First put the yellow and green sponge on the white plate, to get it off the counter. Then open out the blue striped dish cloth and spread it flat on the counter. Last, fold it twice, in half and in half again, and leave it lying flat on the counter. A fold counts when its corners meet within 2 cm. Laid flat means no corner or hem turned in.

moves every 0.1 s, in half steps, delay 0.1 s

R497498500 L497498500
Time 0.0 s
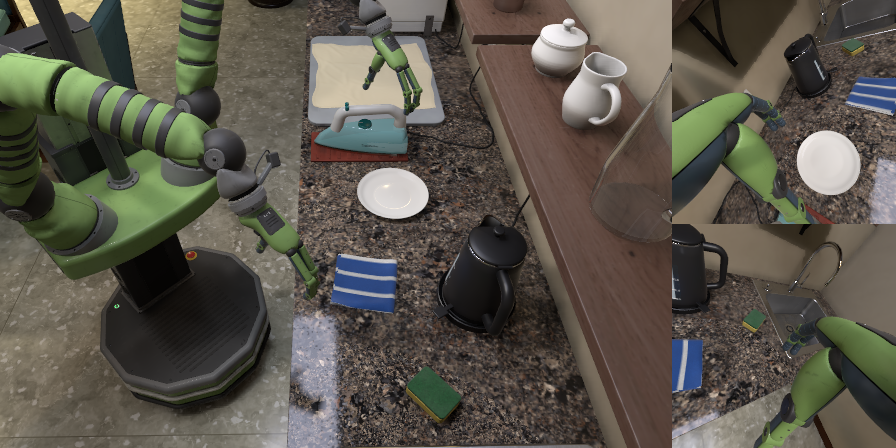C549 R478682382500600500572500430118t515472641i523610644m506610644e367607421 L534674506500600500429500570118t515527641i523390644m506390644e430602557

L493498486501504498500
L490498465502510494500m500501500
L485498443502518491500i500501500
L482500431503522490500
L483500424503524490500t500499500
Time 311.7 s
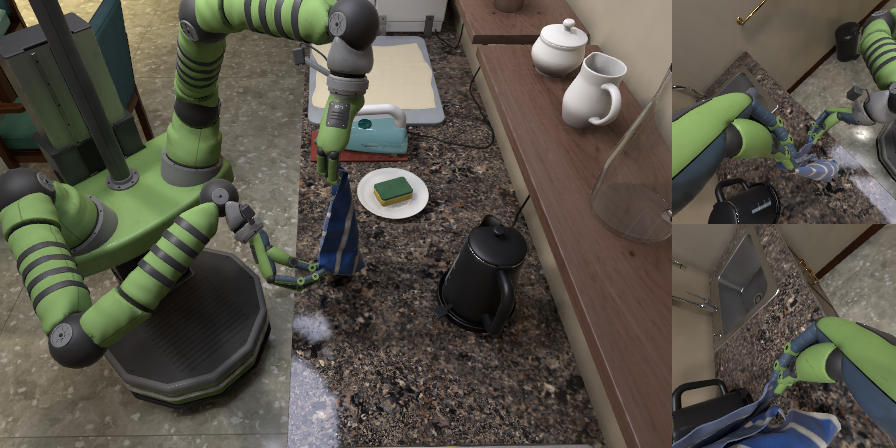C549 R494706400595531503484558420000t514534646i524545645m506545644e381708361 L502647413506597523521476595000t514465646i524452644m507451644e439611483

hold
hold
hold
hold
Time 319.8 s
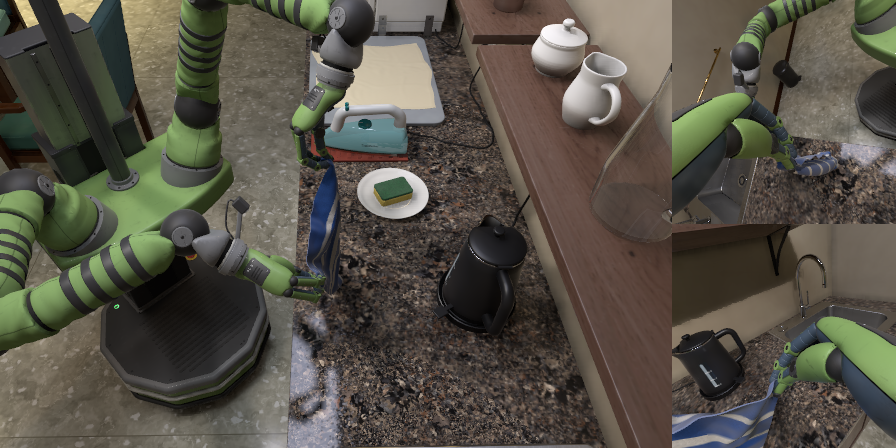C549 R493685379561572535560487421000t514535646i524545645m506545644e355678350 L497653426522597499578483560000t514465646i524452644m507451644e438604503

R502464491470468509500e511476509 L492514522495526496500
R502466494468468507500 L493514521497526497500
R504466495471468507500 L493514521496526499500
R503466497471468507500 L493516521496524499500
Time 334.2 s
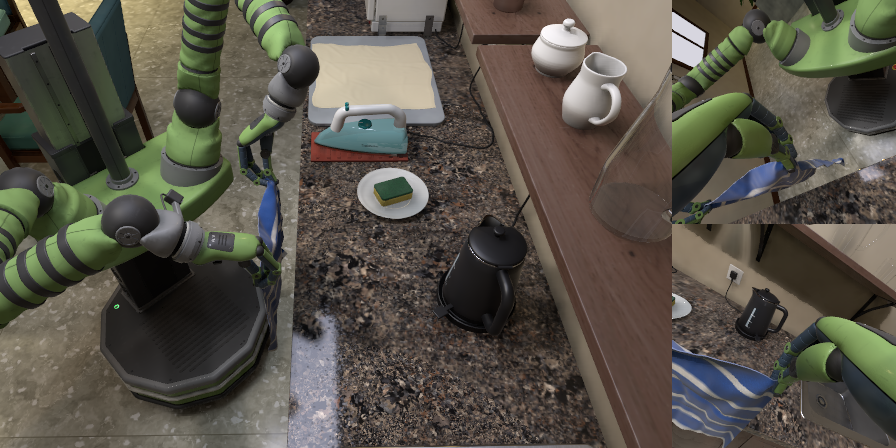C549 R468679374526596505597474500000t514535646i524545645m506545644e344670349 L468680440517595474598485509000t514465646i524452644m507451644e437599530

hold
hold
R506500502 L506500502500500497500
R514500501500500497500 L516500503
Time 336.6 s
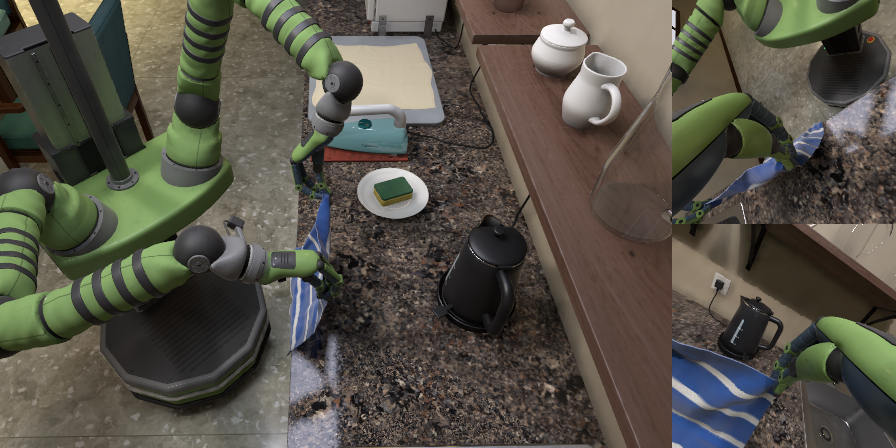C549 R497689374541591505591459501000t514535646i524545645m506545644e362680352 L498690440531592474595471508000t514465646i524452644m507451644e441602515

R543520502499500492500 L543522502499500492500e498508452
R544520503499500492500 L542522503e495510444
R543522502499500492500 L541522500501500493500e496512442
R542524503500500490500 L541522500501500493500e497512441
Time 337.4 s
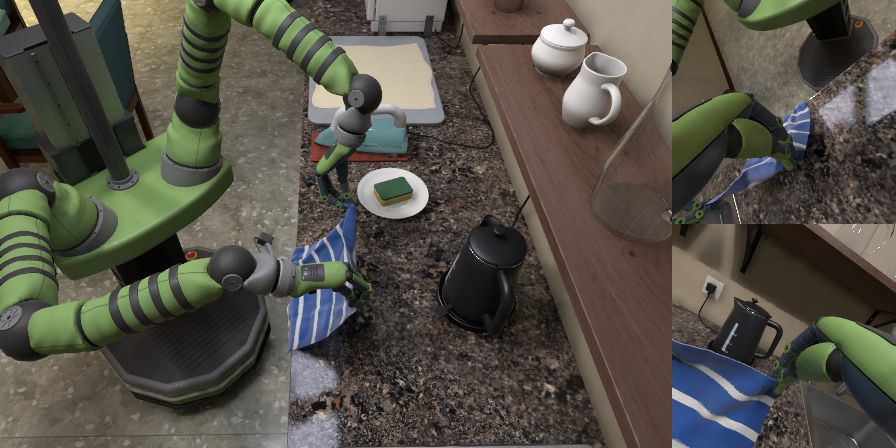C549 R512697374550587506587450501000t514535646i524545645m506545644e371688355 L512697440537589474593463508000t514465646i524452644m507451644e441605501

R538522501499500492500 L538520501501500493500
R537522502499500492500 L538520501501500493500
R537522502499500492500 L537520502
R537520502499500492500 L536520501498500493500
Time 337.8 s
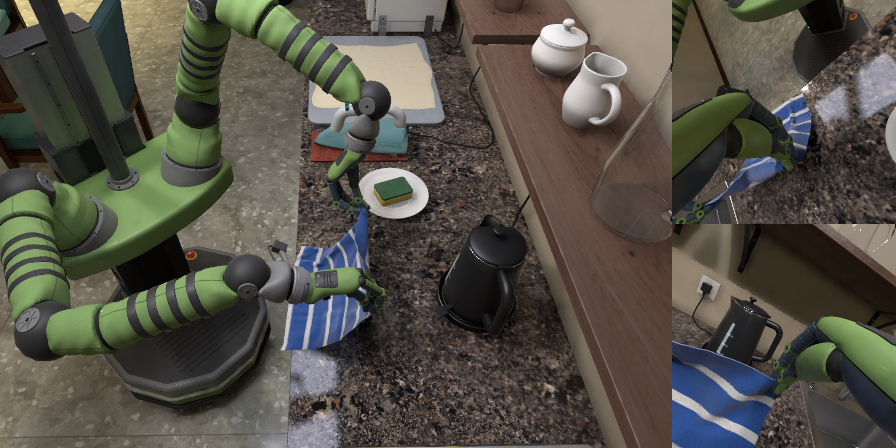C549 R518700374554584505584446501000t514535646i524545645m506545644e376692357 L519701440541588474591460508000t514465646i524452644m507451644e442607494

R536520504 L534520502499500494500
R534520502499500494500 L533520504498500493500
R533520501499500494500 L532520505499500494500
R533518501501500493500 L532520503499500494500
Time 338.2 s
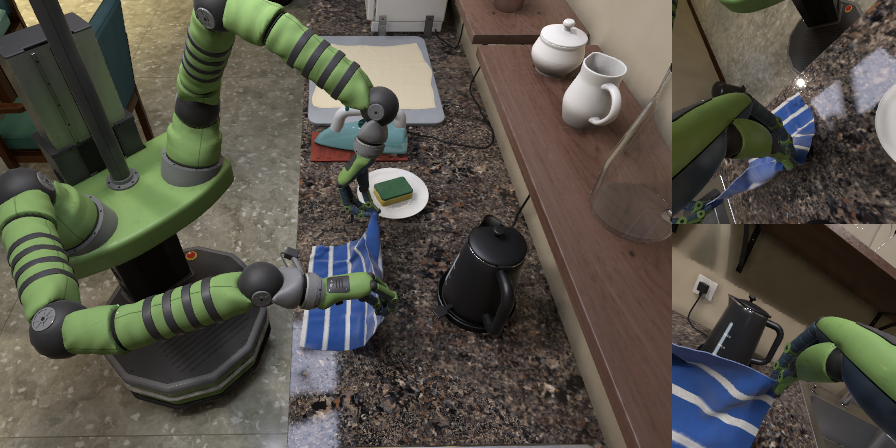C549 R525704374556582505582443501000t514535646i524545645m506546644e380695359 L525704440543586474590457508000t514465646i524452644m507451644e445610491

R530518501 L532518503499500494500
R529518503499500494500 L530516501499500494500
R526516503499500494500e523500513 L527516502499500494500
R526514503499500494500e520494514 L526516500499500494500
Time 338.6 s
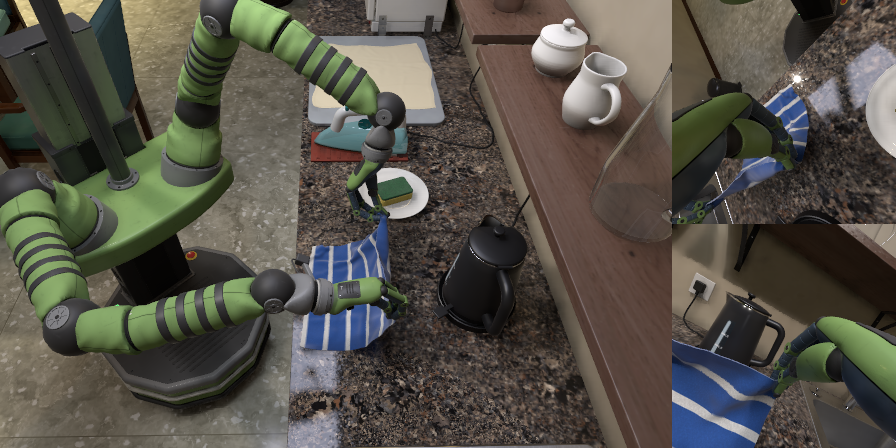C549 R530707374559581506581441500000t514535646i524545645m506545644e384697362 L530707440546585474589455509000t514465646i524452644m507451644e448612489

R524514502499502494500e518490512 L526514500499500494500
R523510501e518490512 L524512499
R516508500
R507502501500500497500 L507504501501500498500
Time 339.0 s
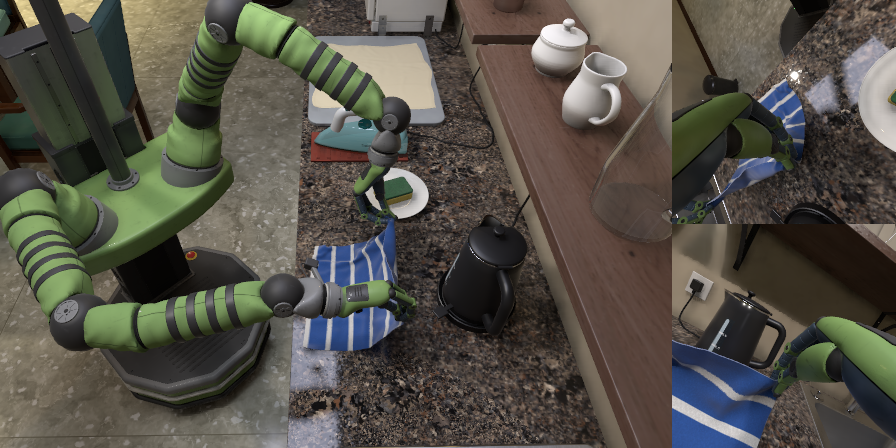C549 R535710374561579505579439500000t514535646i524545645m506545644e386696363 L535710440548584474588452509000t514465646i524452644m507451644e450614487

R500502500
hold
hold
hold
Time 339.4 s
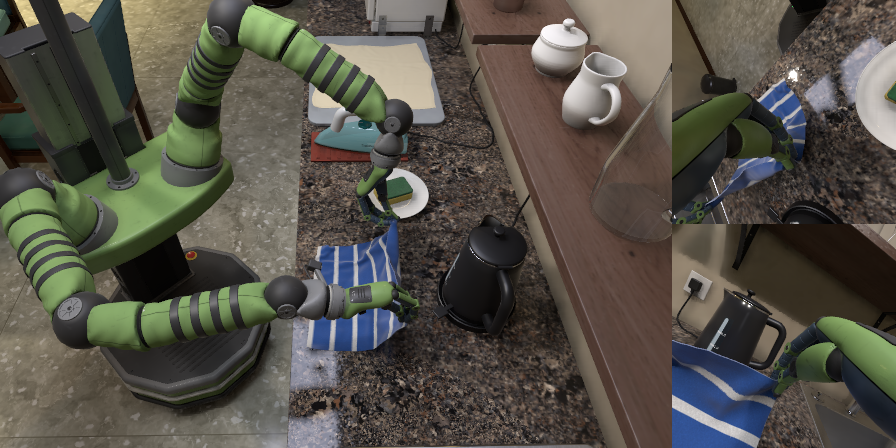C549 R536710374562578505579438500000t514535646i524545645m506545644e387695364 L536711440548584474587452508000t514465646i524452644m507451644e451615486

hold
hold
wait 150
R489500501 L490500502
R480504502501500498500e482494488 L482504503
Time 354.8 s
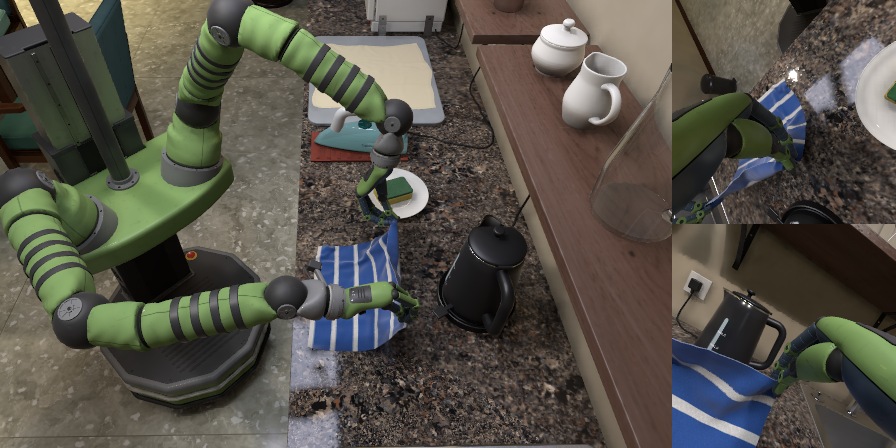C549 R536710374562578505579438500000t514535646i524545645m506546644e387695364 L536711440548584474587452508000t514465646i524452644m507451644e451615486

R470508501501500496500e471494479 L475508502
R466510503e465494476 L471510504
R463512504499500494500e464496475 L469512503
R462512502499500494500e461500475 L468514505
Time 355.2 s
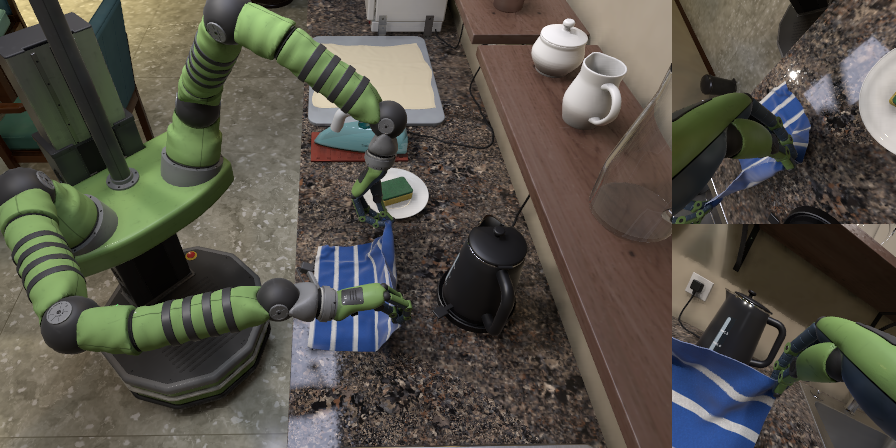C549 R532712374563577505577437500000t514535646i524545645m506546644e383695361 L533712440549584474587452508000t514465646i524452644m507451644e449613487

R458514504499498494500 L465514502
R456518503501498496500 L462514502
R456516503502498494500 L462514502
R456516503501500493500 L461514504
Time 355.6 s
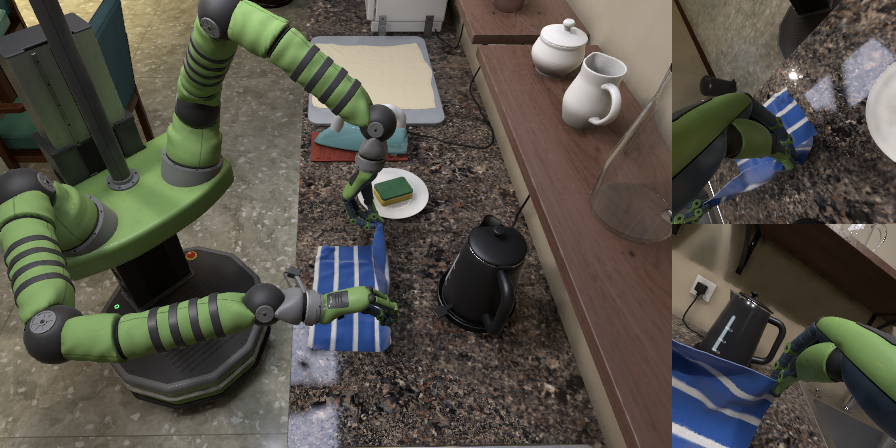C549 R526714375565575505575434501000t514535646i524545645m506546644e377696357 L527715440549584474587452508000t514465646i524452644m507451644e447612488

R456518503501500493500 L461518504
R455518504501500493500 L461518504
R455520504499500494500 L461520504
R453520503499500494500 L461522504
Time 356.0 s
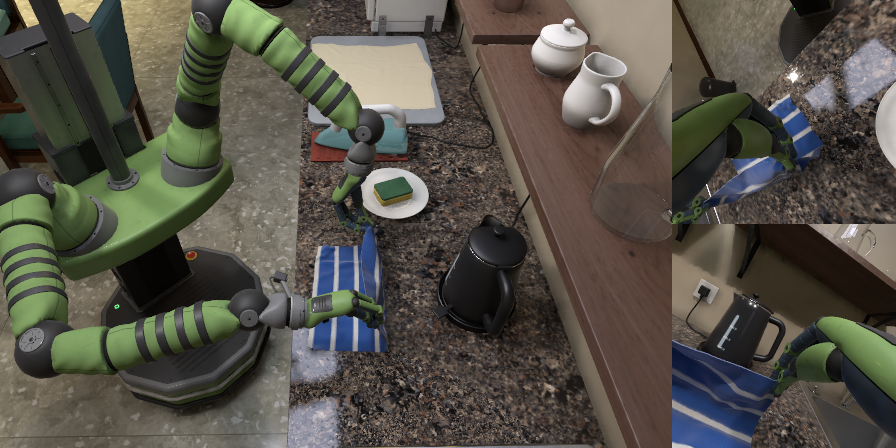C549 R519717375568573506573432500000t514535646i524545645m506546644e370704354 L521718441549584474587452508000t514465646i524452644m507451644e444610489

R452520505499500492500e457564493 L461522504
R451520503e455568494 L461522504
R451522503499500492500e456568497 L459522505
R453524503501500493500 L459522505
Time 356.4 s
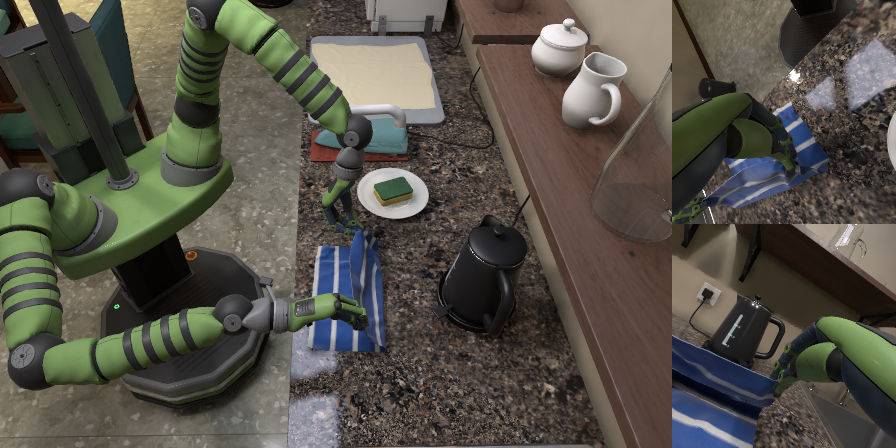C549 R512720375571570505570429500000t514535646i524545645m506546644e363714353 L516721441549583474587452508000t514465646i524452644m507451644e442609490

R455524502499500492500 L461520504
R456526503501500493500 L462520502
R459526503501500493500 L463520501
R461526504501500493500 L465520502
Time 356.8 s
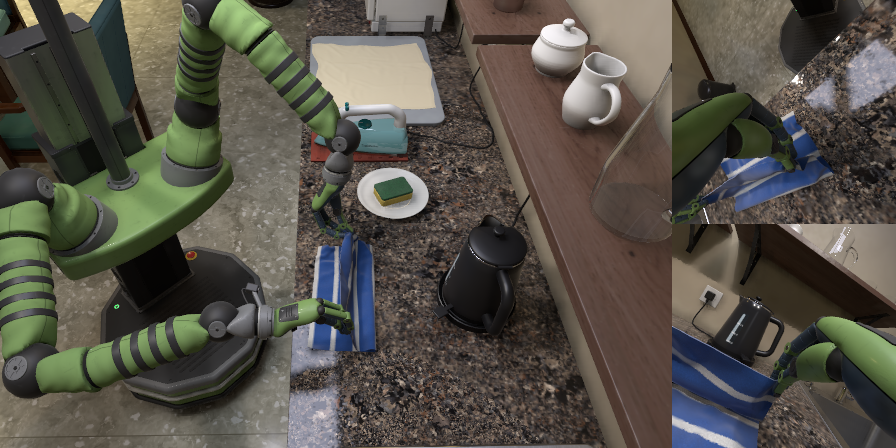C549 R505724375574567505567426500000t514535646i524545645m506546644e356723352 L510725441549583474587452508000t514465646i524452644m507451644e439608491

R462524502501500493500 L466522503
R465524502501500493500 L469520503
R466522503499498494500 L472520503
R469520503499498494500 L475518502
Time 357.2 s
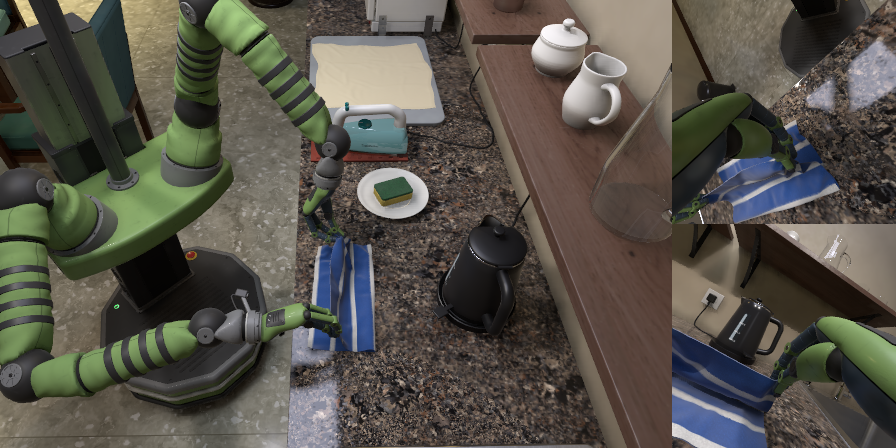C549 R500728375577564505564423500000t514535646i524545645m506546644e350731353 L504729442549584474587452508000t514465646i524452644m507451644e438607491

R472518503499500494500 L476518504
R475516502499500494500 L477516502
L483510502
R490504502
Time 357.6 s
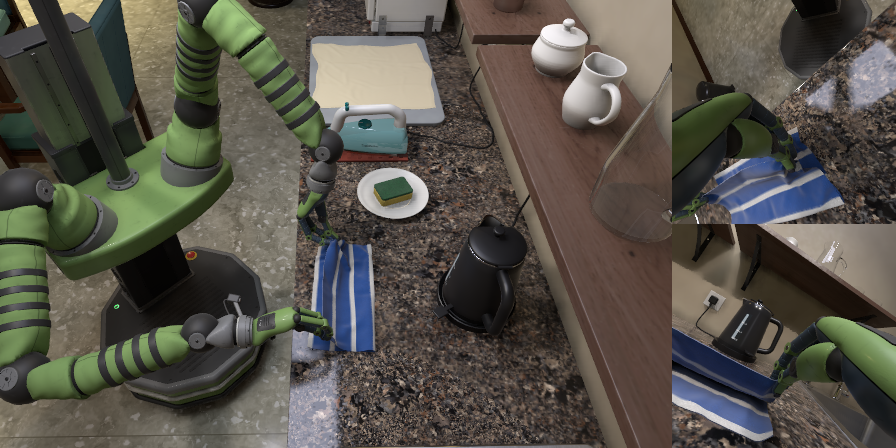C549 R495731375578562505562421500000t514535646i524545645m506546644e345737355 L501732442549584474587452508000t514465646i524452644m507451644e437607491

hold
hold
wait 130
R494504501 L495504503499500502500
R489508501500500497500 L491508505500500503500
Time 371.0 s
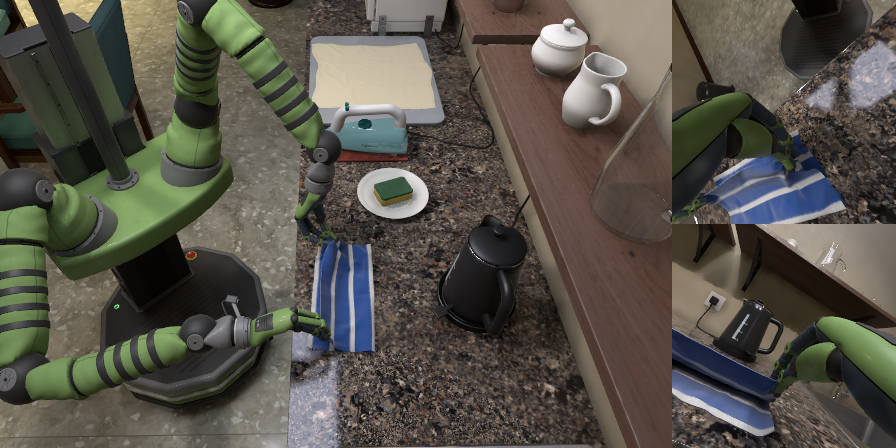C549 R495732376579561505562421501000t514535646i524545645m506546644e344738355 L500732442549584474587452508000t514465646i524452644m507451644e437607491

R484514500501500496500 L486514504499500504500
R483518502499500494500e480524509 L485516503501500506500
R482520503499500494500e480522509 L485518503499500507500
R482522503499500494500e478522508 L485520503499500507500
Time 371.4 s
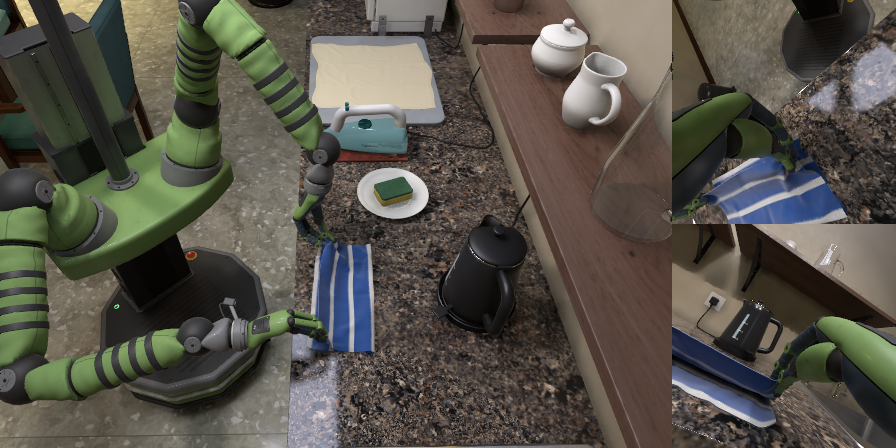C549 R493734375580560505560420500000t514535646i524545645m506546644e342740356 L498734442547584474588454508000t514465646i524452644m507451644e438607490

R480522502499500494500e478526511 L483520504499500507500
R483522502501500493500e480528512 L483520504499500507500
R483518502e481526513 L483516504499500507500
R486518501501500496500 L485514503501500506500
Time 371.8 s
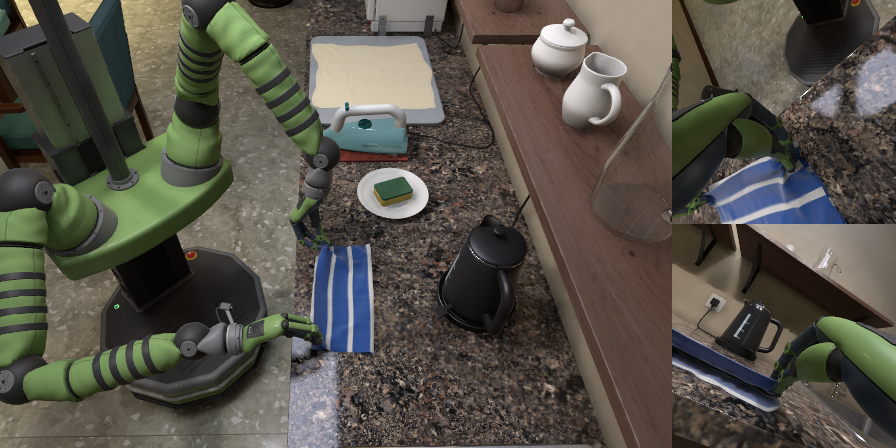C549 R490737375582558505558418501000t514535646i524545645m506546644e338744357 L496737442544586474590457509000t514465646i524452644m507451644e440608489

L489510501
L494506501500500503500
hold
hold
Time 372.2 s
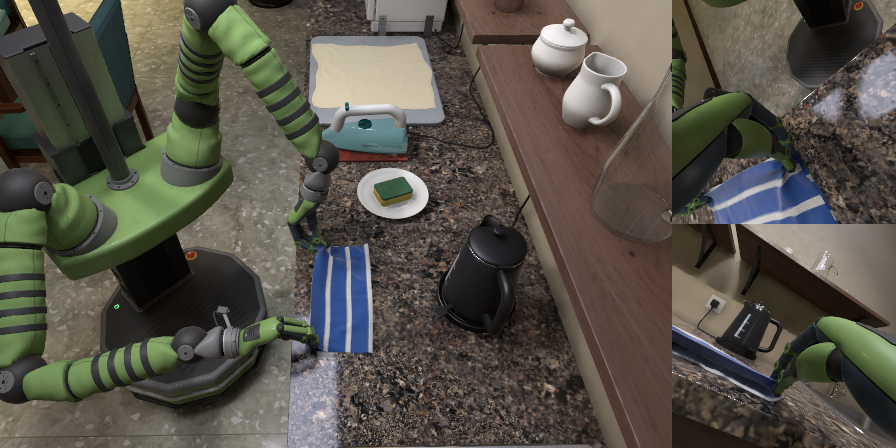C549 R489740375583556506556417500000t514535646i524545645m506546644e336747359 L494740442541587474591459508000t514465646i524452644m507451644e441609488

hold
hold
hold
R499498502
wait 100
R499496502t502515499i496489495 L497496503t501494499m499503499
R497494503t502509499i498494496m500497498 Lt501497500i499502499m499501499
R497492503t502498501i499504498m500505500 Lt501505500i499496499m500496499
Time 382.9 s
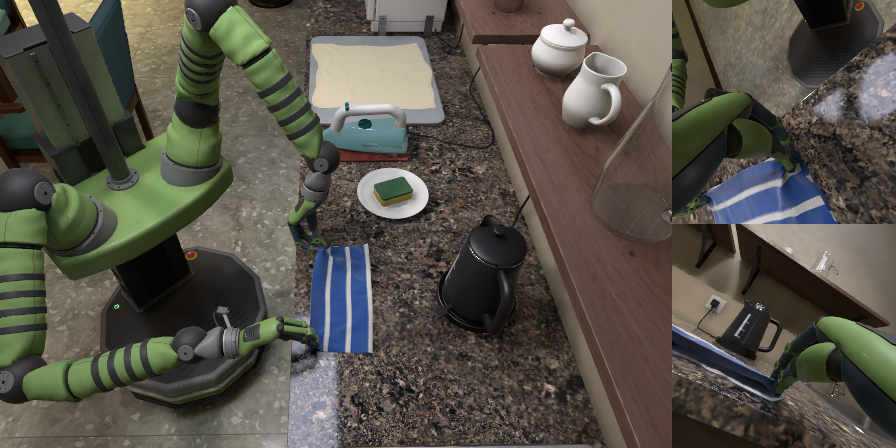C549 R489740375583556506556417500000t513535646i524545645m506546644e336747359 L494740442541588474591460509000t514465646i524452644m506451644e441609488

R497490503t502499500i499503499m500503500 L500496503t501503500i500498499m500498499
Rt501493501i499508499m500508500 L500496503t501509501i500492500m500493500
R499490502t500496500i499504499m500503500 L497494503t500504500i500497500m500498500
R499490502t500492501i500508500m500507500 Lt500508500i500493500m500493500
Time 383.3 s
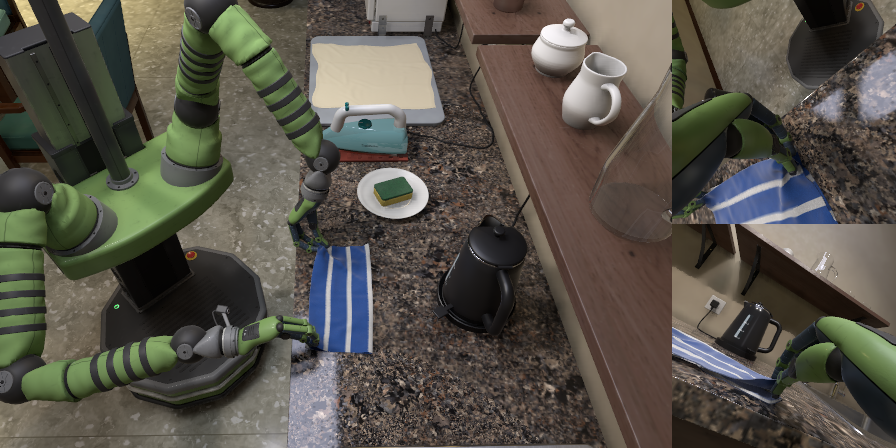C549 R489739375583556506556417500006t515531646i523552644m506552644e336747359 L494739442541588474591460509009t515471646i523447644m506446643e441609489

R499490502t500497500i500502500m500502500 Lt500503500i500498500m500498500
R499492502t500493500i500507500m500507500 Lt500508500i500493500m500493500
R497492500i500504500 L499496502
Li500495500
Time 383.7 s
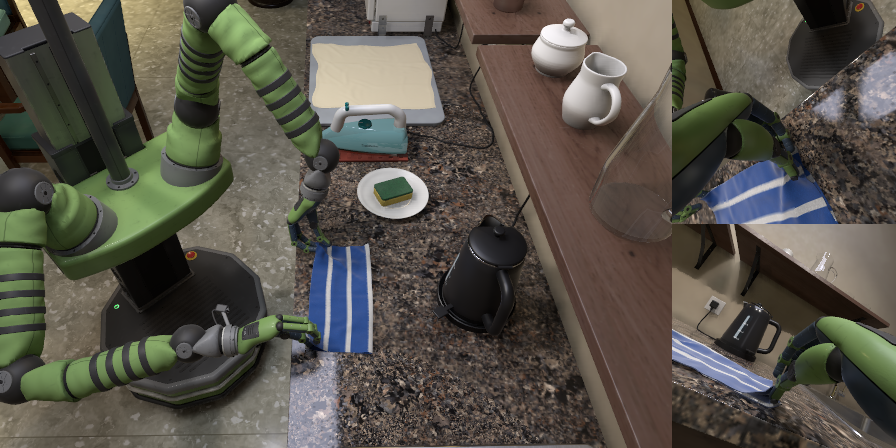C549 R489738375583556506556417500018t515525646i523558643m506558644e336746358 L494739443541588474591460509021t515477647i523441643m506441643e441609489

hold
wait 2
R489498501i500501500 L492498504t500502500m500499500
R477496499499500502500t500498500m500501500 L485498506i500499500
R467494499499500504500i500501500 L476498507m500499500
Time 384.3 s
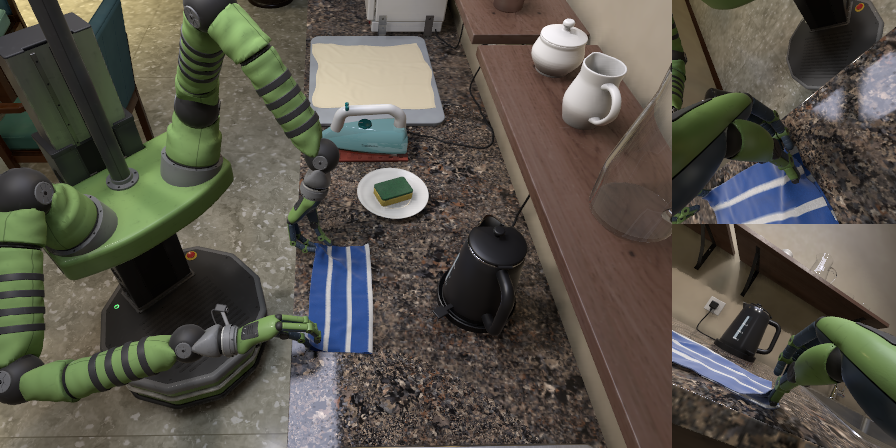C549 R488737375583556506556417500023t515523647i523560644m506560644e335745358 L494739443541588474591460509027t515479647i523437644m506438643e440609489

R463492498t500498500i500501500m500501500 L474498507t500502500m500499500
R466492498499500507500 L472498506
R471490497500500510500t500499500i500501500m500501500 L472494506
R479486501500500513500 L475492505
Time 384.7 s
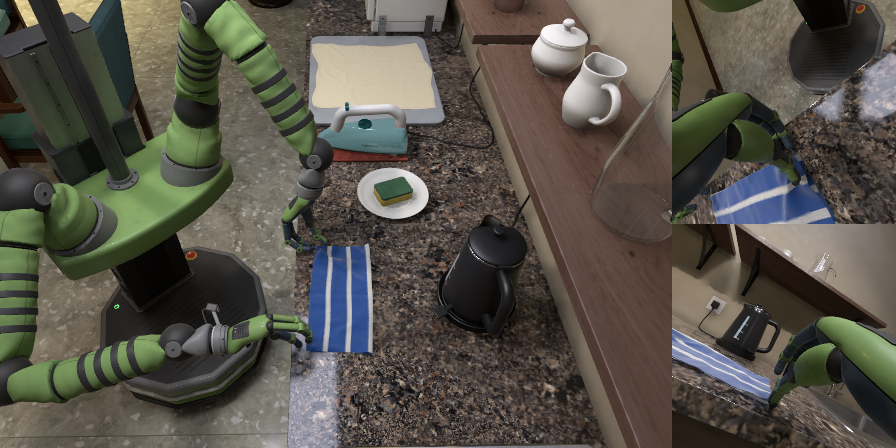C549 R483736375582558505558418500026t515521647i523561644m506561644e330743356 L490739443541588474591460509030t515482647i523436644m506437643e439607491

R483480502500500516500 L478486505499500504500
R487478503500500516500e497436472 L480482502501500506500
R490476502500500516500t500499500e502434473 L482478503499500507500
R493476502500500513500e503438477 L486476504501500506500
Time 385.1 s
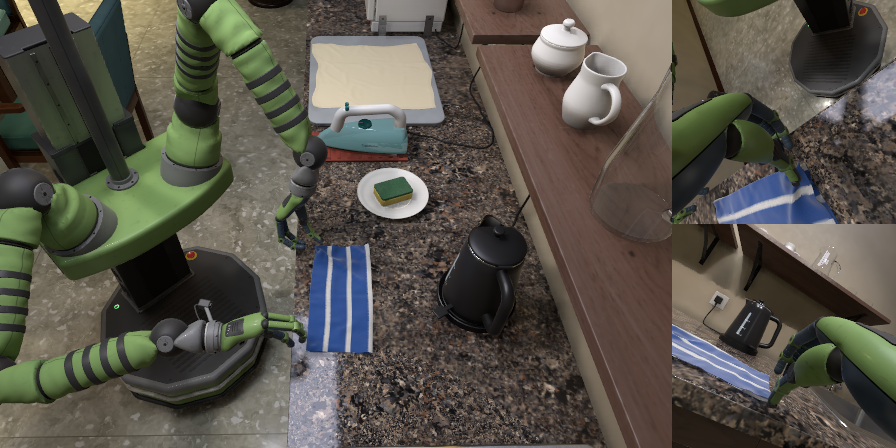C549 R480735374577564505564423500027t515520647i523562644m506562644e328734352 L486737444540588474592461509031t515482647i523436644m506436643e437606493

R496476502500500513500e507442479 L489476504501500506500
R497482500e504456485 L493482502
L496488502500500503500
L499494502
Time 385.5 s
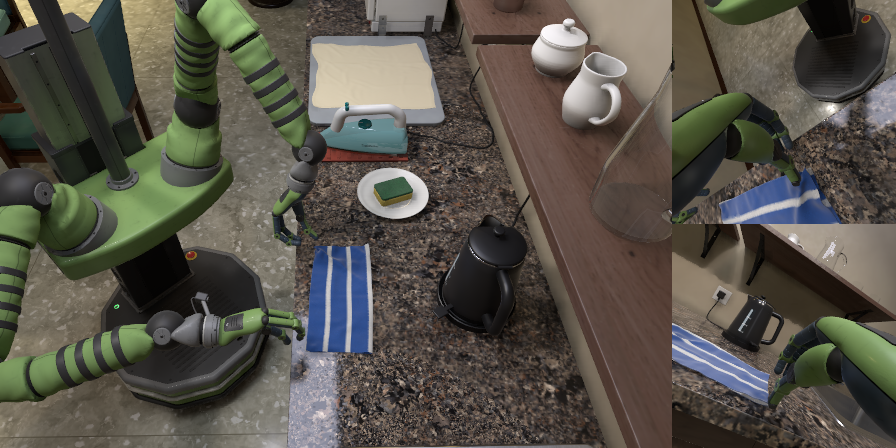C549 R479732374572569505569428500028t515520647i523562644m506562644e329725348 L484734444537589474593464508031t515482647i523436644m506436643e435605495

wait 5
L500500503
hold
hold
hold
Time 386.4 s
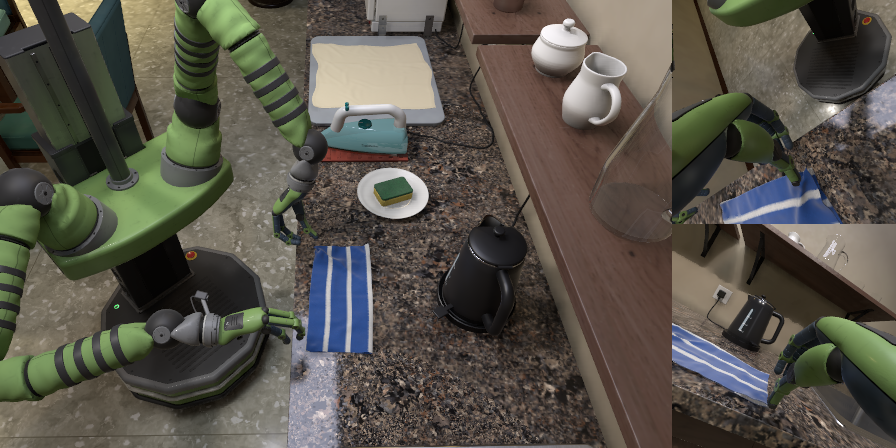C549 R479731374572569505569428500028t515520647i523562644m506562644e329724348 L484733444536590474593465508031t515482647i523436644m506436643e436605495

R502494507503506503500t500499500i500501500m500501500 L505494497502494504500i500499500m500499500
R505488509505512507500i500502500 L512490492505490509500t500501500
R507484514508516512500m500501500 L520486488507484516500m500499500
R509482515510520513500t500498500m500502500 L523484485509482518500t500502500i500499500m500499500
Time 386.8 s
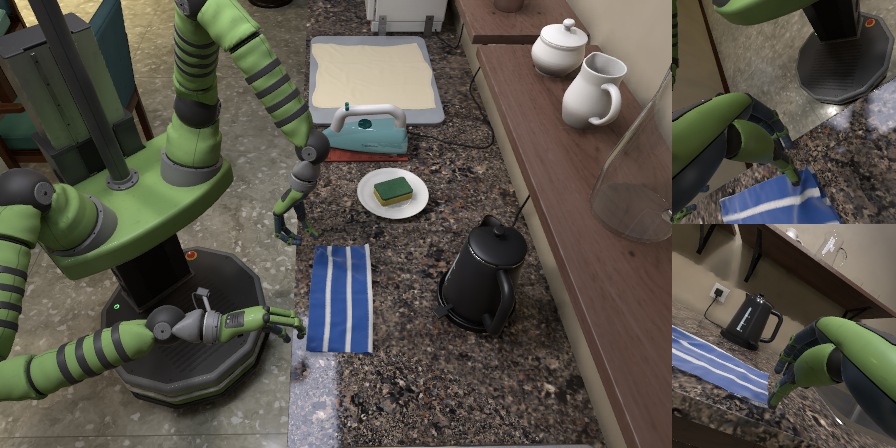C549 R479730375571571504571429497029t514519647i523563644m506563644e330725348 L485733443535591477594467511032t515482647i523436644m506436643e436605494

R509482518511522515500i500501500e542510506 L526484485509480520500t500501500
R509482520511524515500i500501500e548512508 L525484482509480520500t500501500i500499500m500499500
R509482520511524515500i500501500e553504508 L528484482511478522500i500499500m500499500
R509482523512526517500t500499500i500502500m500501500e557494506 L528484479511476522500t500501500i500498500m500498500
